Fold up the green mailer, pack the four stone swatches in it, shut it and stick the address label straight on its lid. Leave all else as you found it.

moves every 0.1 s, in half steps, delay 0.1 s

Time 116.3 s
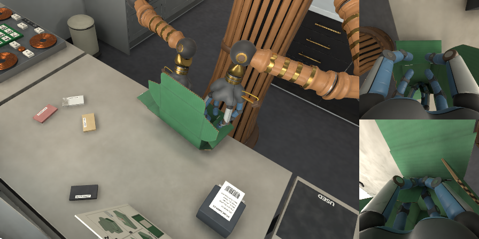C551 R509718433484591461598508480002t500488677i509497677m497509678r488500678e464650549 L554691403491598485506485401047t500533678i534500678m500466678r466500678e660624387

Lt500495499i494500498m500506498r507500498
L503500504500500502500t500502500i501500500m500499500r499500500
L509502507503500504500t500528504i527500504m500474504r473500504
L515504507503500506500t500551503i551500504m500454505r450500504
L517502507503500506500t500552500i554500501m500450502r446500501
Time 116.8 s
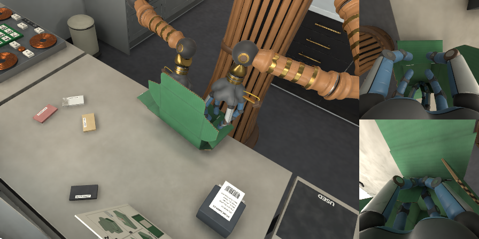C551 R509718433485591461598508480002t500488677i509497677m497509678r488500678e464650549 L555691404489598486507487401091t500558682i554500681m500447681r446500681e664625387

L515502506505498505500t500534497i537500497m500462497r462500497
L513502504505498505500i518500497m500479497
L511502506503500506500
L513502506503500506500
L514502508503500506500r499500500
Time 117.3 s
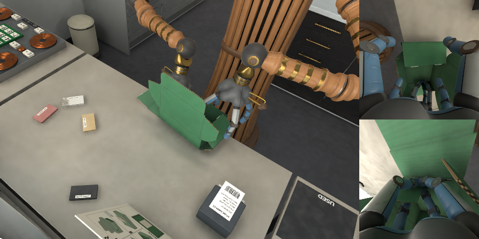C551 R509718433484591461598508480002t500488677i509497677m497509678r488500678e464650549 L559692406483598489508491401162t500591679i591500679m500409679r409500679e672628390

L514502508503498508500i501500500
L514502508505498505500
L513504506505500505500
L513504506503500506500
L515502507503498506500
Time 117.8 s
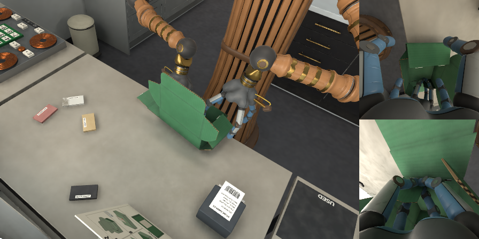C551 R509718433484591461598508480002t500488677i509497677m497509678r488500678e464650549 L562693407478597493509495401163t500591679i591500679m500409679r408500679e680631393

L515502507503498506500
L514506508503500508500
L513514506502500510500
L513524504500498514500
L511534502499496518500
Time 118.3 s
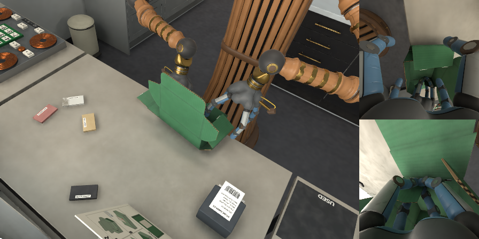C551 R509718433484591461598508480002t500488677i509497677m497509678r488500678e464650549 L566696409469595494511498401163t500591679i591500679m500409679r408500679e691636400

L505538505501496520500
L501540506504496522500
L499540506508496521500
L495536507510498523500
L493528507512498524500
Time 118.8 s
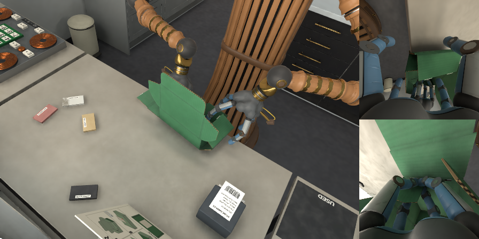C551 R509718433484591461598508480002t500488677i509497677m497509678r488500678e464650549 L565707410451587498514505401163t500591679i591500679m500409679r408500679e704646414

L493520507512496522500
L495514507509496517500
L495508507506498511500
hold
hold
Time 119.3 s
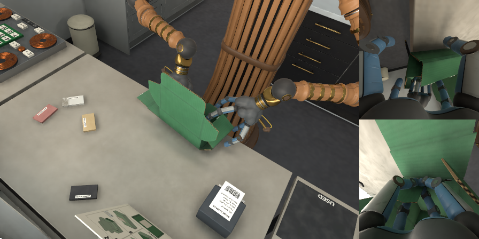C551 R509718433484591461598508480002t500488677i509497677m497509678r488500678e464650549 L564710411440580503515514402163t500591679i591500679m500409679r408500679e709650422

L498500500t500499500r501500500
L486500498498500498500i499500500r502500500
L469496497495500497500t500494501i492500501m500507501r509500501
L464492502493498497500t500498500i498500500m500501500r503500500e460520491
L468488512489496496500t500494500i494500500m499499500r506500500
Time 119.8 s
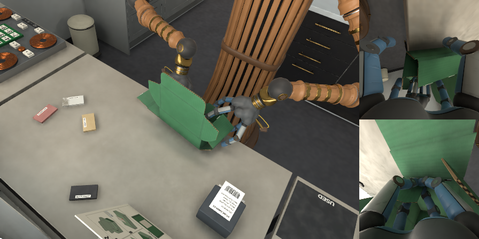C551 R509718433484591461598508480002t500488677i509497677m497509678r488500678e464650549 L559710411441581501515511402157t500588679i587500679m502411680r414500679e704652420

L473486519489496494500t500497500i491500500r509500500
L475486519489498494500t500503500i489500500r512500500
L477490520490498491500i489500500r512500500
L481492519490498491500i489500500m498499500r512500500
L491492516493498493500i489500500r512500500
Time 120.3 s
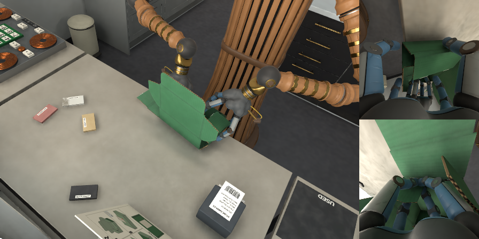C551 R509718433484591461598508480002t500488677i509497677m497509678r488500678e464650549 L553707415447584492517501401163t500591679i574500679m501408679r428500679e694656417

L500492512493498495500i488500500r512500500
L508496509496498499500i500500499r512500500
L513498506496496503500r512500500
L515498504496498501500t500491500i496500499m500503500r503500499
L513500504498498498500t500483500i483500498m500515501r510500497
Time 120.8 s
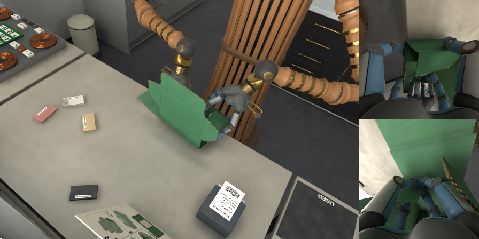C551 R509718433484591461598508480002t500488677i509497677m497509678r488500678e464650549 L555706417448585487519497402162t500589679i569500678m500408679r444500679e695656418

L512502500499498494500t500476499i473500495m500526501r518500494
L510502500499500492500t500474498i468500492m500534499r527500491
L508500501500502490500m500526498r524501492
L507498503502502487500t500471495i473503492m500526494r535503488e477494482
L503498504502504487500t500472495i481505495r535504487
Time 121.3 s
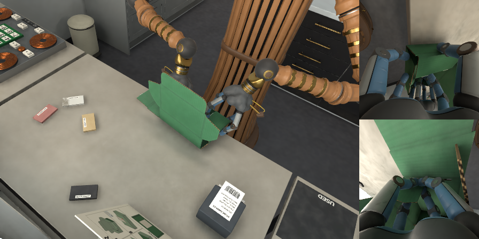C551 R509718434485591461598508480002t500488677i509497677m497509678r488500678e464650549 L558707416456589487520495402106t500571678i541495674m500446678r452497677e692655415

L501498504500504490500i484507496m499510497
L501498504499504494500i485510495m497506499r532505487
Lt500476496m495505499r530506487
hold
Li486512495m495505499r531506487
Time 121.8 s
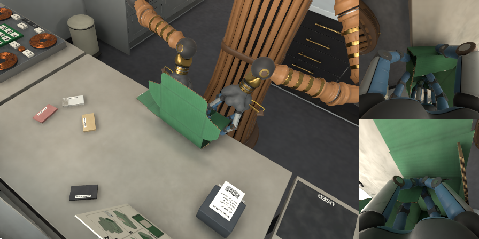C551 R509718434485591461598508480002t500488677i509497677m497509678r488500678e464650549 L559707416461591488520496402100t500569678i539494675m501449676r454497678e689654412

hold
Lt500476495i487513495m494504499r531506486
L499496504t500483497i491507496m496503499r523504491
L496496503502504498500t500495500i497503499m499501500r507501498
L494496501503504495500t500501500i501500500m500499500r499500500
L492496501t500502500i502500500m500498500
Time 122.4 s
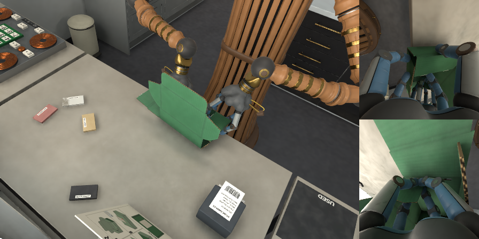C551 R509718434485591461598508480002t500488677i509497677m497509678r488500678e464650549 L558707415463592490519497402100t500569678i539495675m501449676r453496678e687653411

L494496503501502504500t500502500i503499500m500497500r499502500
L497496505500500510500t500502500i503500500m500497500r499502500
L499498506497498517500t500504500i508501501m499491501r494503500
L501500506495496521500i516503503m498487502r486504500
L501500508497496521500t500503500i521504503m497486502r481505499
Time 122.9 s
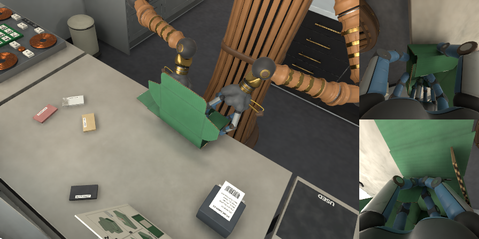C551 R509718434485591461598508480002t500488677i509497677m497509678r488500678e464650549 L557706416456589489520498402112t500575678i545495676m502443677r447497679e693656416

L499500508497496519500t500501501i517504502m497488502r488502500
L497500509497496517500t500498501i498503501m499499501r504501500
L494500511498496511500t500492501i485502499m500514499r516500499
L492502512497496507500t500484499i473501495m501528495r527500495
L493502509497496505500t500476496i468501489m500536490r533500490
